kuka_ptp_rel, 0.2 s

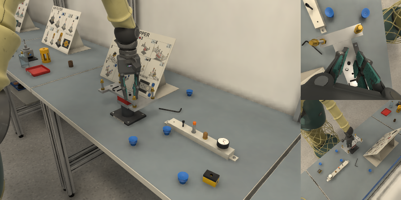R joints 143 -8 5 115 3 -31 145, 653 -144 125, -5 -4 -100, -65 76 0, 26. Torso joints 643. Camera -61 -647 576, 76 44 -48, 50 -87 -1

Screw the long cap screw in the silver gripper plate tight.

PTP_REL {A1 0.02, A2 -0.01, A3 0.00, A4 -0.06, A5 0.00, A6 -0.08, A7 0.00}
GRIP(26.2)
